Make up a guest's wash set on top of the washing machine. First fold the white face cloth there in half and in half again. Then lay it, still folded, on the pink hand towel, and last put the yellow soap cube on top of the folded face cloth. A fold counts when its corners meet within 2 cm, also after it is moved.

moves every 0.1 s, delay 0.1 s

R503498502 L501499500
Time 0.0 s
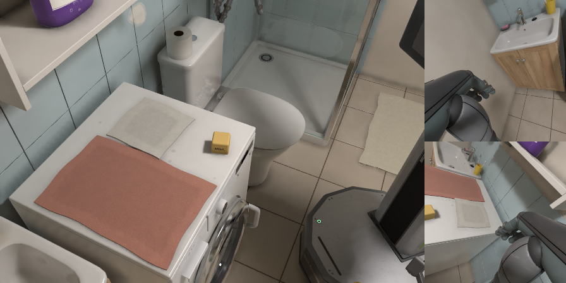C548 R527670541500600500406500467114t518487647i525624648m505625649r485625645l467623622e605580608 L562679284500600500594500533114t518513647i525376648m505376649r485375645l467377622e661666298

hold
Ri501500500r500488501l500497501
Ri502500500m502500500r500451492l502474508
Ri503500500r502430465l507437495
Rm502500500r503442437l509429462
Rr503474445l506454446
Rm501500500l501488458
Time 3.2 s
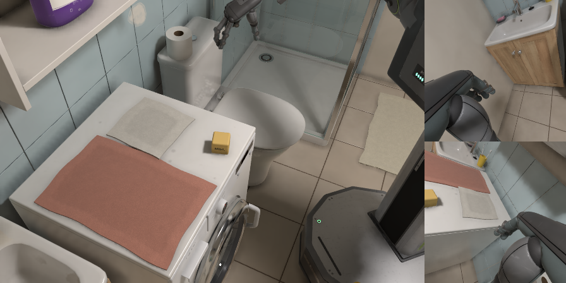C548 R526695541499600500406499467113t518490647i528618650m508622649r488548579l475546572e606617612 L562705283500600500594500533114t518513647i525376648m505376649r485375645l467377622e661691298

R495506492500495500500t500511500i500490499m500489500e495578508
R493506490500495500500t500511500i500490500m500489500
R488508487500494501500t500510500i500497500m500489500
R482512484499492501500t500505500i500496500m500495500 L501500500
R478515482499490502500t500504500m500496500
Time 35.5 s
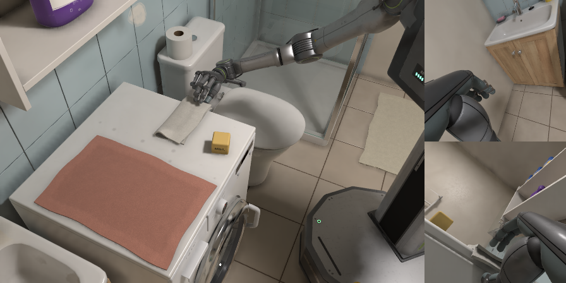C548 R494745514457538418483407467050t518522648i528589649m507589649r488548579l475546571e595719565 L562705283500600500594500533114t518513647i525376648m505376649r485375645l467377622e661691298

R501499499
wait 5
R501498500
hold
hold
R501499500
hold
hold
R501497499t500502500i500498500m500498500
R500495499t500505500i500495500m500495500
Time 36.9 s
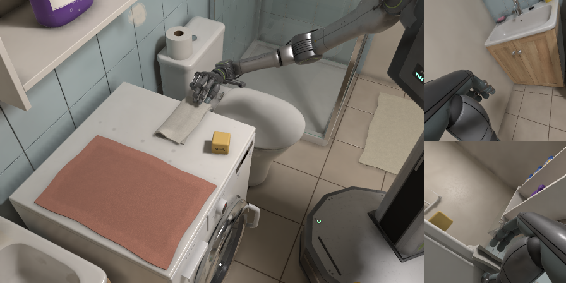C548 R494744513457537418482407467050t518522648i528589649m507589649r488548579l475546571e595719564 L562704283500600500594500533114t518513647i525376648m505376649r485375645l467377622e661691298

R500493499i500495500
R500493499t500504500i500495500m500495500
R501494500t500504500i500494500m500495500
R502494501t500504500i500495500m500495500
R502494502t500504500i500494500m500495500
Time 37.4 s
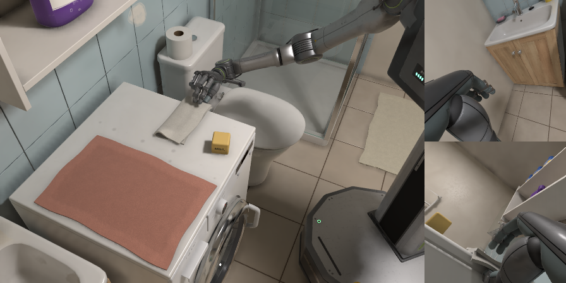C548 R494743512457538418482407467037t518527648i528582649m507582649r488548579l475546571e595719565 L562704284500600500594500533114t518513647i525376648m505376649r485375645l467377622e661691298

R502494502t500504500i500494500m500495500
R502495502t500504500i500494500m500495500
R502496502t500504500i500494500m500495500
Rt500505500i500494500m500495500
R502497502t500505500i500494500m500495500
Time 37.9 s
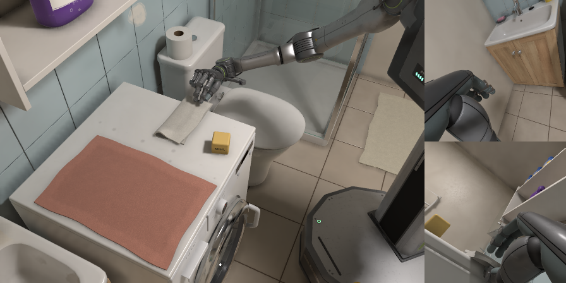C548 R494741513457537418482407467023t518533648i528573649m507574649r488548579l475546571e596719566 L562704283500600500594500533114t518513647i525376648m505376649r485375645l467377622e661691298

Rt500505500i500494500m500495500
R502498502t500505500i500494500m500495500
Rt500505500i500494500m500495500
R501498501501500500500t500505500i500493500m500495500
R500490499505500497500t500506500i500493499m500495500
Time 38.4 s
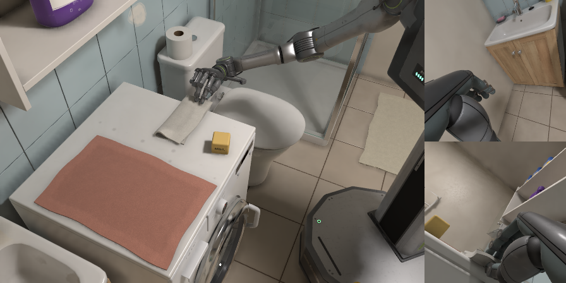C548 R494741514457537418482407467008t518540648i529564650m507567649r488548579l475546571e597718567 L562704283500600500594500533114t518513647i525376648m505376649r485375645l467377622e661691298

R499479496511500494500t500507499m500494499
R497467492518500490500t499503499m500493499
R496460489523500488500m500492499
R494459486525500487500t500510497i498495498m499496497l500500499
R493463484526500487500t500516496i497493498m499496497r500501497l500501497
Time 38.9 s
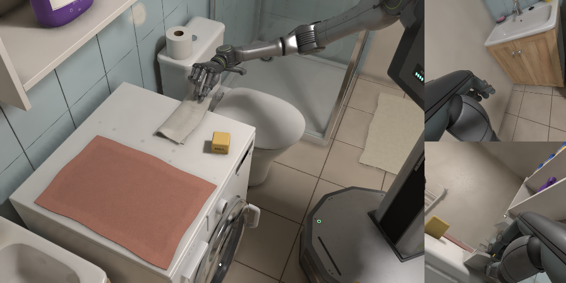C548 R494734512462553425475415453005t518538649i530560650m508562651r488548579l475546571e599714574 L562704284500600500594500533114t518513647i525376648m505376649r485375645l467377622e661691298

R491467481526501488500t501522494i497491497m499494496r500500496l501500497
R490471480526501488500l501501497
R488475478526501487500r500500497l501501497
R488478477527501486500r500500497l501501497
R486482476528501486500i497492497m499492496r500500497l500500497
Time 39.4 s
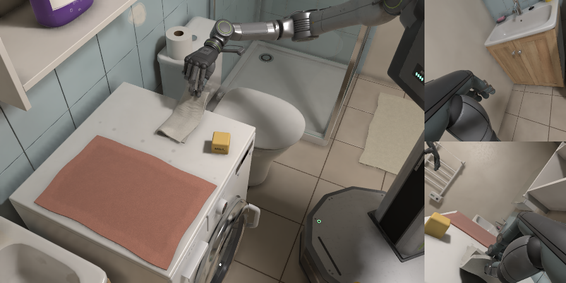C548 R490723505475583451462445426004t518539650i529558649m508562650r489548574l475548566e588704577 L562704284500600500594500533114t518513647i525376648m505376649r485375645l467377622e661691298

R485485475528501486500r500500497l500500497
R484488473529501486500r499501497
R484491472529501485500r499501497l500501497
R484494471529501485500r500501497
R484497470529501485500l500501498
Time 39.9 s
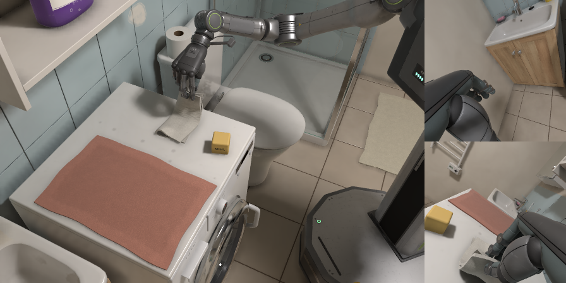C548 R485720496493599485455483413003t518539650i528558649m507561649r488549569l475548562e568700557 L562704284500600500594500533114t518513647i525376648m505376649r485375645l467377622e661691298

R484501468529501485500r500502498l500501499
R484505466529500485500
R484511464529500485500m500494497
R483517464528500486500r499501499
R484524464525499487500
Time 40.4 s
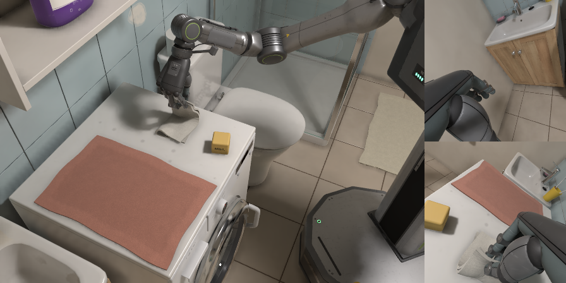C548 R480721487511598518454521414003t518538650i528558649m507560649r488550567l474550561e554695531 L562705283500600500594500533114t518513647i525376648m505376649r485375645l467377622e661691298

R485530465521499490500t501522493
R487532469515498493500
R490529475
R493522483505499499500
hold
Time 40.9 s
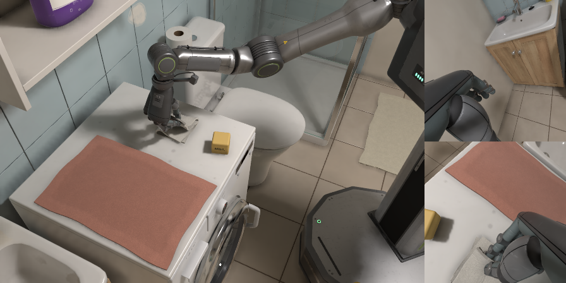C548 R474731475524587543459549423003t518538650i528558649m508560648r488551566l474550561e546684503 L562705283500600500594500533114t518513647i525376648m505376649r485375645l467377622e661691298

hold
hold
R501501500
hold
hold
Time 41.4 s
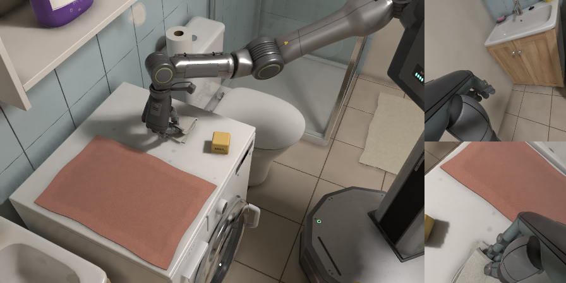C548 R473734472524586545459551424003t518538650i528558649m508560648r488551566l474550561e545683499 L562705283500600500594500533114t518513647i525376648m505376649r485375645l467377622e662691298

hold
R501500501497500502500
R501502500494500503500t501515495i499500499m500501499r500499502l501499502
R500503500487500507500t500502498i499507500m500513501r500498508l500499504
R500504500482500510500t500493498i502522500m500520501r500498507l501497507
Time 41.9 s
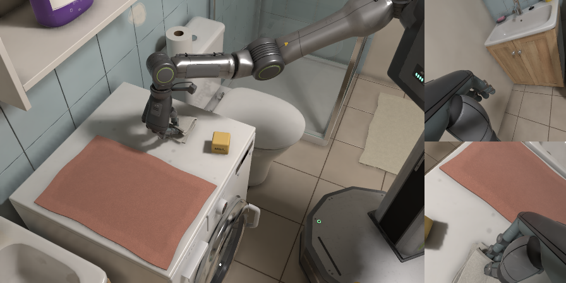C548 R473735472522588542458547422004t518538649i528558649m508562648r488550568l474549562e546684500 L562705283500600500594500533114t518513647i525376648m505376649r485375645l467377622e661691298

R500505500477500512500t500490499i500517499m499518501l501498507
R501504501475500513500t500490500i500519499r501498504l501499505
R501503500476500512500t500496500i499508500m500503500r500499504
R501501500478500511500i500504500l500500502
R501499500483500509500
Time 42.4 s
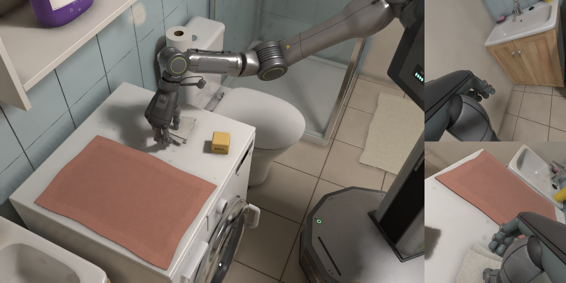C548 R471737470507599515454517413035t518529648i528582649m507582649r488547577l475547570e552696514 L562705283500600500594500533114t518513647i525376648m505376649r485375645l467377622e661691298

R501499500488500506500r500501501
R501499500493500504500
R501498500t500501500
R500490500498501501500
R500481500499505500500
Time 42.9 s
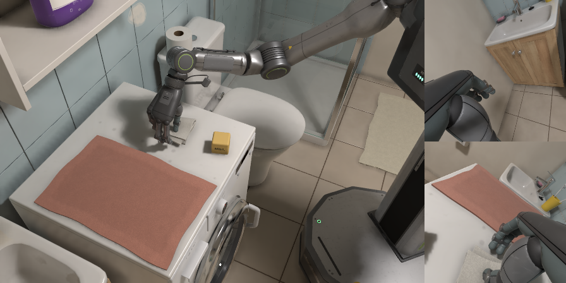C548 R471737469500600502453501412035t518529648i528582649m508582649r488548578l474547571e557701522 L562705283500600500594500533114t518513647i525376648m505376649r485375645l467377622e661691298

R501477503499517500500
R503479507499530500500
R505485512499542500500
R506489514499548501500
R506493515499550501500
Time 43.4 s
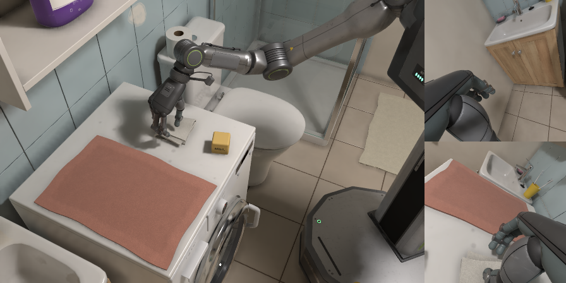C548 R472730471501600500428501430035t518530648i528582649m508582649r488548578l474547571e559704524 L562705283500600500594500533114t518513647i525376648m505376649r485375645l467377622e661691298

R506495515499551501500
R506497515499551501500
R506499516500552501500
R507501516500552501500
R507502516501550501500
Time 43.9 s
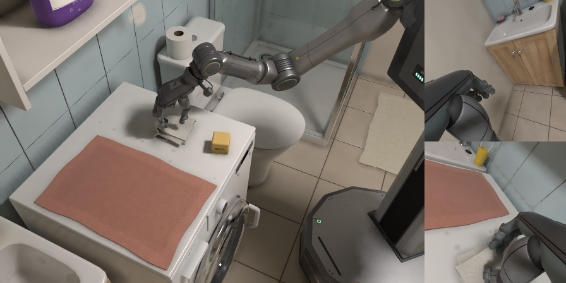C548 R473729476500600499400499490035t518530648i528582649m508582649r488548578l474547571e566712520 L562705283500600500594500533114t518513647i525376648m505376649r485375645l467377622e661691298

R507503515501545501500
R506503513501538501500
R504502509501526500500
R503501506502515500500
hold
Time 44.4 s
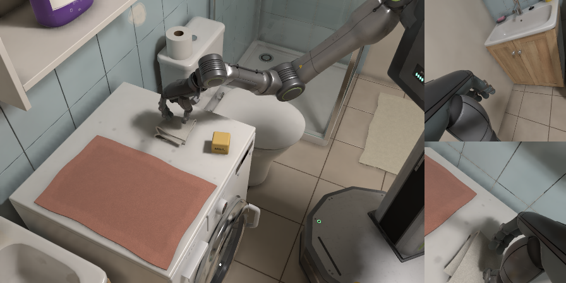C548 R475730481498600499410498543035t518530648i528582649m508582649r488548578l474547571e568715509 L562705283500600500594500533114t518513647i525376648m505376649r485375645l467377622e661691298

hold
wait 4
R500500501
R500500502
hold
hold
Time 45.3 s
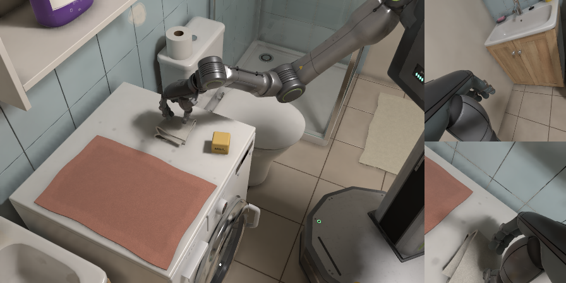C548 R475730481498600501410498544035t518530648i528582649m508582649r488548578l474547571e568715508 L562705283500600500594500533114t518513647i525376648m505376649r485375645l467377622e661691298

hold
R500499497498490498500t500501500m500498500
R500499492497479495500t500505500i500497500m500495500
R499498487497465491500
R499498483498456489500i500497500
R498497480499450487500i500497500
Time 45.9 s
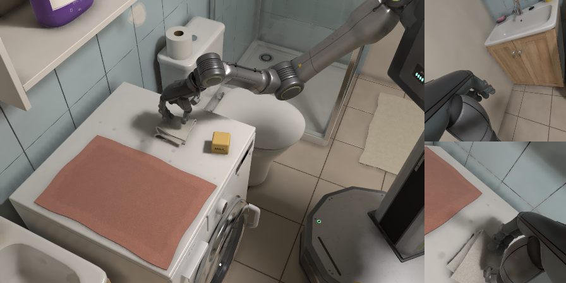C548 R475730479502600499404502529028t518534648i528580649m508578649r488548578l474547571e567714511 L562705283500600500594500533114t518513647i525376648m505376649r485375645l467377622e661691298

R499498477500448487500t500503499i499500500m500498499l501500499
R499497476501447487500t500501500i500501500m500499500l501500500
R500497475502446487500t500499500
R500497475504446488500t500503500i500498500m500498500r500500499l500500499
R500498474507446488500t501509497i500495499m500496498r500500496l500500497
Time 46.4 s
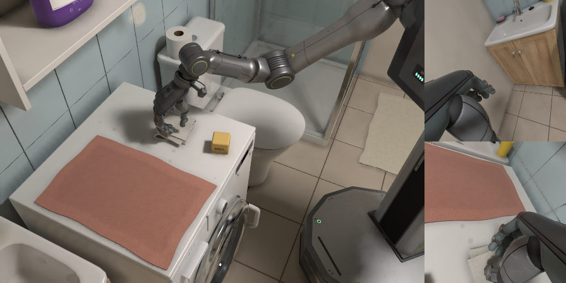C548 R475730471519598508409520464025t518536648i528579649m508576649r488548578l475547571e558704514 L562705283500600500594500533114t518513647i525376648m505376649r485375645l467377622e661691298

R501503474510448488500t500499500i500501500m500501500r500500501l500500501
R501510475513452488500t500496501i500502501r500500502l500500501
R501519480514465489500i500500501l500500502
R501525487515479491500
R503521498511491494500
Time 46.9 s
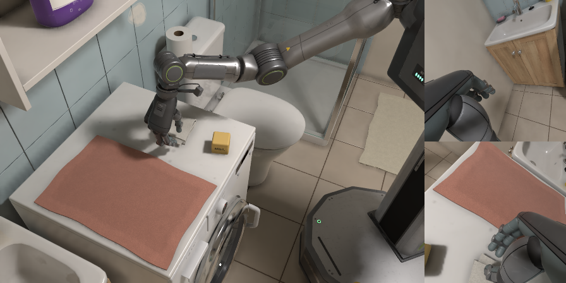C548 R475733463521591535454541421024t518536648i528579649m508576649r488548579l475547571e548688499 L562705283500600500594500533114t518513647i525376648m505376649r485375645l467377622e661691298

R506512507
R506505511497499502500
R506501511490500506500
R505501509484500508500
R504500508483500508500
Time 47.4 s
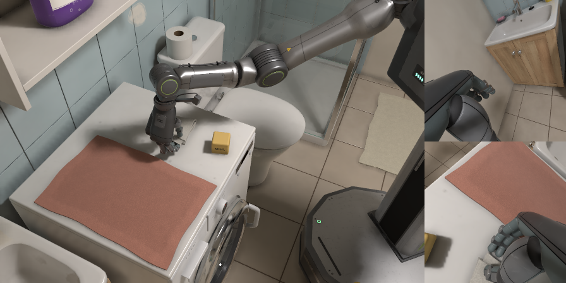C548 R476738463521588542461547421024t518535648i528576649m508576649r488548579l474547571e548687496 L562705283500600500594500533114t518513647i525376648m505376649r485375645l467377622e661691298

R504500505487500506500
R503500503
hold
hold
hold
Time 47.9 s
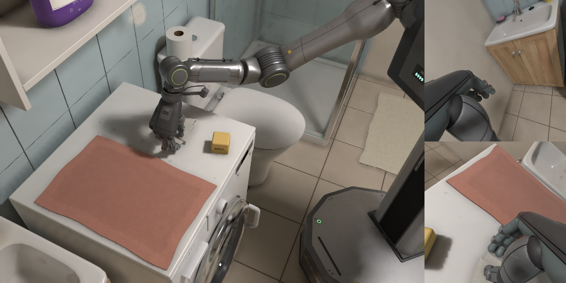C548 R477739464514595528459531415024t518535648i528576649m508576649r488548579l474547571e552696505 L562705283500600500594500533114t518513647i525376648m505376649r485375645l467377622e661691298

hold
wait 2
R502500502502500499500t500504500i500497500m500497500
R502500503505500498500i500499500m500499500
R502500503507500497500t500508498i500496499m500497499r500500498l500500498
R502500503507500497500t501513496i499494498m500494498r500500496l501500497
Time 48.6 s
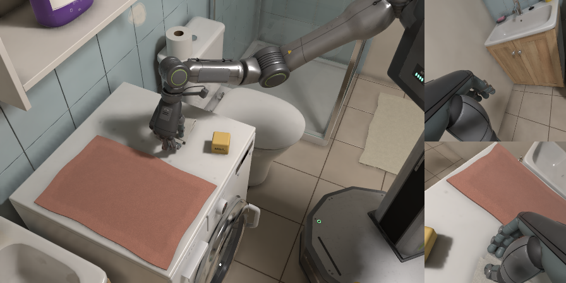C548 R477739465515594531459534415019t518538648i528575649m508575649r488548579l474547571e552695505 L562705283500600500594500533114t518513647i525376648m505376649r485375645l467377622e661691298

R502500502505500497500t501513496i499493498
R502499502t501508498r500500496l501501497
R501496502499500500500r500500497l501501497
R501492503496500502500t500502499m500498499r500500497l501501497
R498486504493500504500i500499500r500501497l500500497
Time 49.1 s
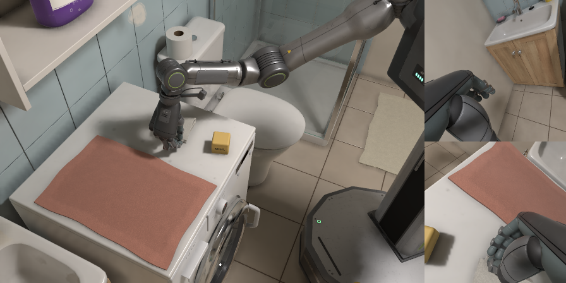C548 R477738465517592535460539417002t519550645i527568647m508570647r488548573l475548566e551693502 L562705283500600500594500533114t518513647i525376648m505376649r485375645l467377622e661691298

R496480506489501506500t500500501m500499500r500501497l500500497
R491476515485508509500t500498502i500500501r500501497
R490476524482514510500i500501501r500501497l500501497
R492482523485514508500t499489503i501505502m500504502r500499509l500499508
R496490516i501504501
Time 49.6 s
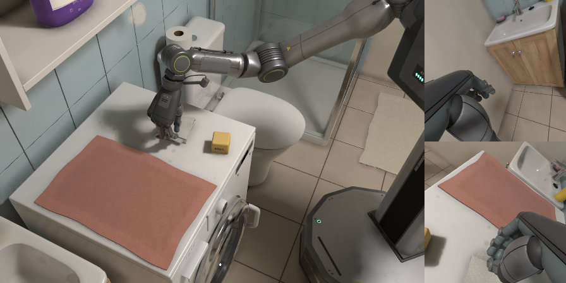C548 R474731470509598516448519417005t519547647i527569649m508569648r489548570l475548563e553697516 L562705283500600500594500533114t518513647i525376648m505376649r485375645l467377622e661691298

hold
R500498502
hold
hold
hold
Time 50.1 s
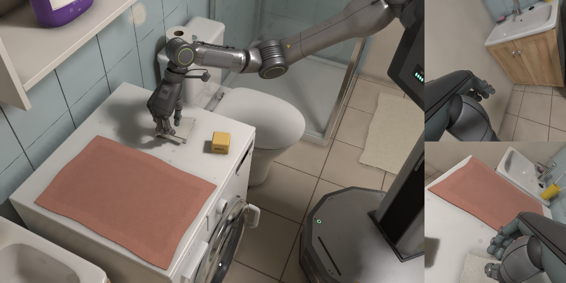C548 R473730471508599512445515418016t518539648i528572649m508572649r489548579l475547571e554698519 L562705283500600500594500533114t518513647i525376648m505376649r485375645l467377622e661691298

hold
hold
R501499501
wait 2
R501499504499511501500t500497500i500503500m500503500
R502499508498523502500t500494500i500507500m500507500
R502500512497537504500t500491500i500510500m500509500
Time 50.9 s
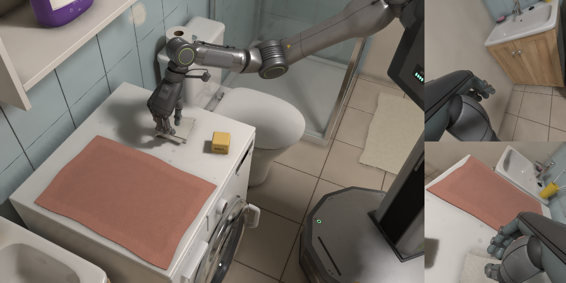C548 R473730471509599512441514420019t518537648i528574649m508574649r489548579l475547571e554698519 L562705283500600500594500533114t518513647i525376648m505376649r485375645l467377622e661691298

R503499514496546505500t500489500i500511500m500510500
R503500515496552506500t500490500i500509500m500509500
R504499515497555507500
R503499515498556507500
R503500515499555507500
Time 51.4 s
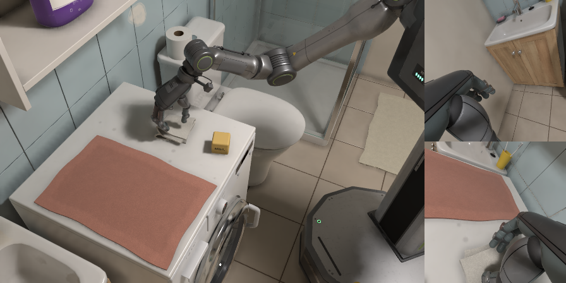C548 R474730476506600501403506476046t518524648i528587649m508587649r489548579l475547571e564710521 L562705283500600500594500533114t518513647i525376648m505376649r485375645l467377622e661691298

R503506514500553507500
R503512513501548507500
R503518509502534505500
R503520506
R503516505501504501500
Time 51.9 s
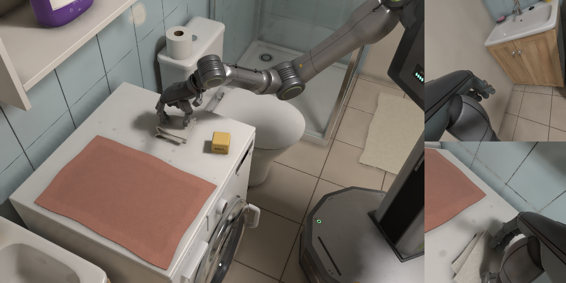C548 R475734480498600500405499530046t518524648i528587649m508588649r489548579l475547571e569715512 L562705283500600500594500533114t518513647i525376648m505376649r485375645l467377622e661691298

R504510506501494500500
R505504508500485500500
R506501510500479500500
R507501512500475500500
R507500513500473500500
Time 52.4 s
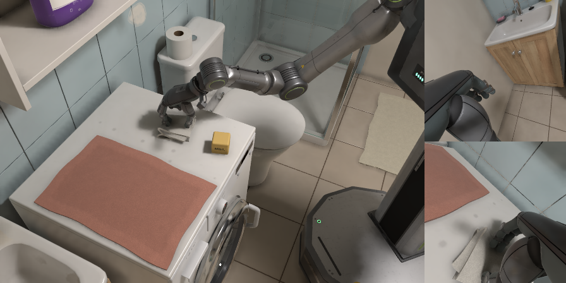C548 R476737482498600501402498519046t518524648i528588649m508588649r489548579l475547571e572718515 L562705283500600500594500533114t518513647i525376648m505376649r485375645l467377622e661691298

R508500513500473500500
R508499513500472500500t500500499
R508499513499472500500
R508500513499472500500
R507500513499472500500
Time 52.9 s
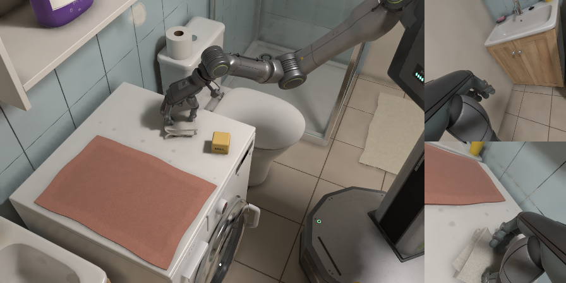C548 R478737487498600500401498483046t518524647i528588649m508588649r489548579l475547571e574718529 L562705283500600500594500533114t518513647i525376648m505376649r485375645l467377622e661691298

R507500513499472500500
R508500513499472500500
R508499513499473500500t499499501m499500501
R508499513500473500500
R507499513500473499500
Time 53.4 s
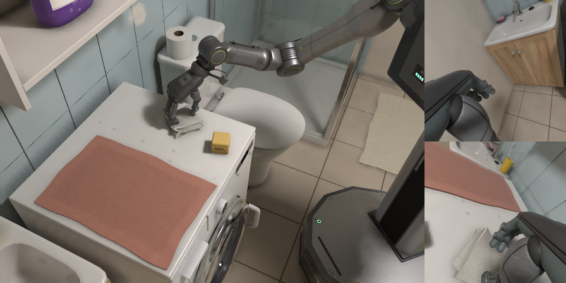C548 R481737491498600499416498446047t518524648i528588649m507588650r489548579l475547571e574714543 L562705283500600500594500533114t518513647i525376648m505376649r485375645l467377622e661691298

R507500513500472499500
R507499512499472499500
R507499513499472500500
R509499514499473500500m501500499
R512499519499475500500
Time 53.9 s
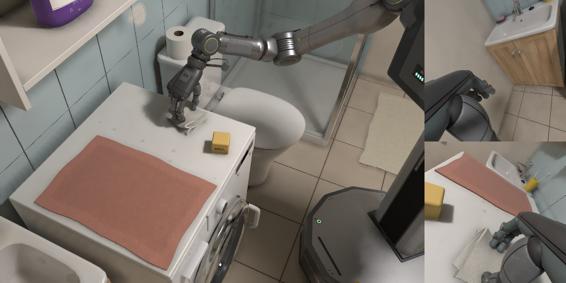C548 R483737495499600499438498421047t518524648i528588649m507588650r489548579l475547571e572709549 L562705283500600500594500533114t518513647i525376648m505376649r485375645l467377622e661691298

R515499524500478500500
R515500526500485500500
R515499524
R511496517
R507492510
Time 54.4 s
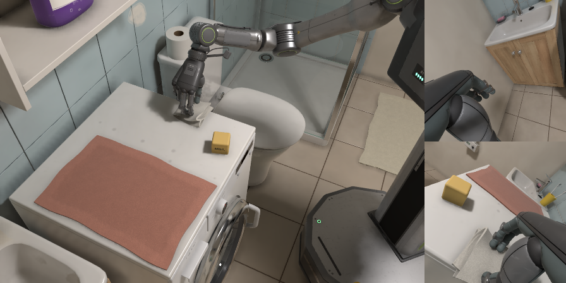C548 R488737504499600499458498409047t517524648i528588649m508588649r489548579l475547571e572705557 L562704283500600500594500533114t518513647i525376648m505376649r485375645l467377622e661691298

R503487504
R501483501
R500485500
hold
hold
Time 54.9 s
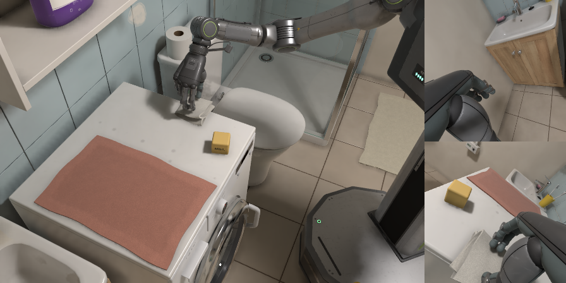C548 R489733505499600499458498409047t517523648i528588649m508588649r489548579l475547571e572703560 L562705283500600500594500533114t518513647i525376648m505376649r485375645l467377622e661691298

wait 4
R502499500
R502498500
hold
hold
R501499500
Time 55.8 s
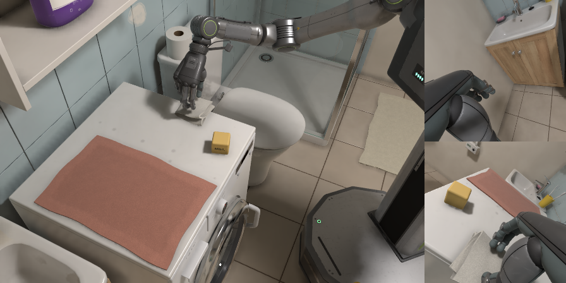C548 R489732505499600499458498409047t517523648i528588649m508588649r489548579l475547571e572703561 L562705283500600500594500533114t518513647i525376648m505376649r485375645l467377622e661691298

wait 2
R505498507493500503500t500497500i500503500m500503500
R510496514486501506500
R516494523477502511500i500503500
R520493527471502514500
R521495529468502515500
R520498527468503515500
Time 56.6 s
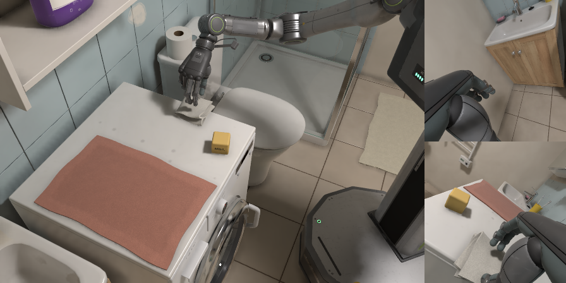C548 R492731509490598481459478411053t517521648i528591649m508591649r489548579l475547571e582702573 L562705283500600500594500533114t518513647i525376648m505376649r485375645l467377622e661691298

R516504525469503514500
R513512522469503514500
R510519520470502514500
R508526517469502515500
R507531515468502516500
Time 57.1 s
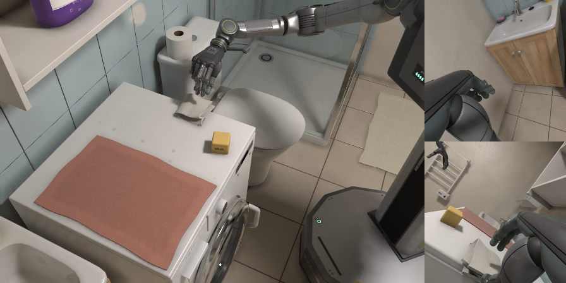C548 R498732516473579444465438430053t517521648i528591649m508591649r489548579l475547571e599705585 L562704283500600500594500533114t518513647i525376648m505376649r485375645l467377622e661691298

R504533510468502517500
R500531500470502516500
R494524489476501513500
R490513479
R489505477492500504500
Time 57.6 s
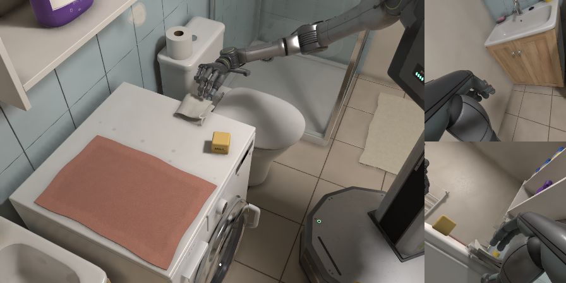C548 R498742518460544420480410461053t517521648i528591649m508591649r489548579l475547571e600717572 L562704284500600500594500533114t518513647i525376648m505376649r485375645l467377622e661691298

R493500482497500502500
hold
hold
hold
hold
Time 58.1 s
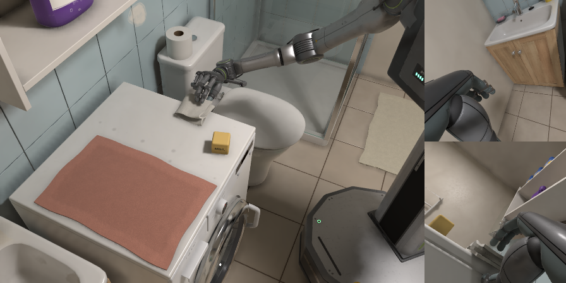C548 R496743512458537417483407467053t517521648i528591649m508591649r489548579l475547571e596719565 L562704284500600500594500533114t518513647i525376648m505376649r485375645l467377622e661691298

hold
hold
R501497500t501505500i500497500m500497500
R500495499t501506500i500495500m500495500
R500493499t500506500i500495500
R500492499t500505500i500495500m500495500
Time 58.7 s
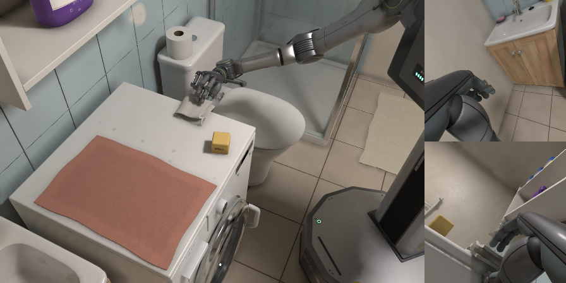C548 R495742512458537417483407467043t518526648i528587649m508587649r489548579l475547571e596719565 L562704283500600500594500533114t518513647i525376648m505376649r485375645l467377622e661691298

R501493500t500505500i500495500m500495500
R502493500t500505500i500495500
R502494501t500505500i500495500m500495500
R502495502t500505500i500495500m500495500
R502495502t500505500i500495500
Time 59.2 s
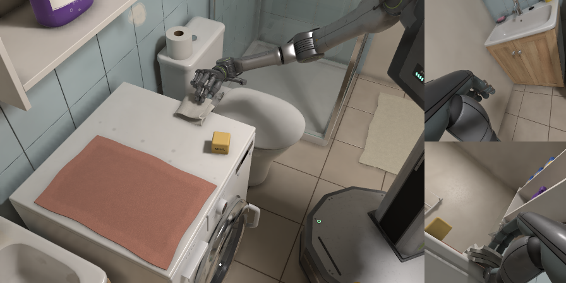C548 R495740512458537417483407467028t518533648i528579649m508579649r489548579l475547571e597719566 L562704284500600500594500533114t518513647i525376648m505376649r485375645l467377622e661691298

Rt500505500i500495500m500495500
R502497502t500505499i500495500m500495500
Rt500505499i500495500m500495500
Rt500505500i500495500m500495500
R501499502i500495500m500495500
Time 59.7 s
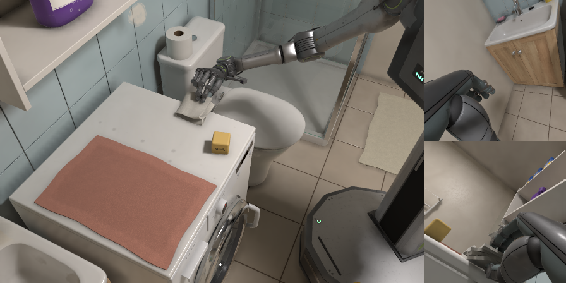C548 R496739512458537417483407467016t518539648i528572649m508573649r489548579l475547571e598719567 L562704283500600500594500533114t518513647i525376648m505376649r485375645l467377622e661691298

Rt500505500i500494500m500495500
Rt500507499i500493499m500494499
Rt500503499i500492499m500494499
R501498500i499492499m500493499
R501490500501500499500i499498499m499493499
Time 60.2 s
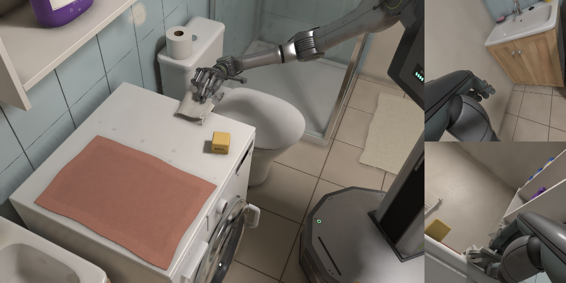C548 R496739513458537417483407467012t518537649i529566650m508567650r489548579l475547571e597719567 L562704283500600500594500533114t518513647i525376648m505376649r485375645l467377622e661691298

R501479500503500499500m499493499
R501465499504500498500m499493499
R500454496506500498500m500492499
R496447486507500497500t500510498i499496499m500496498r500500499
R490447473508500496500t500515496i499493498m499494496r500500497l500500497
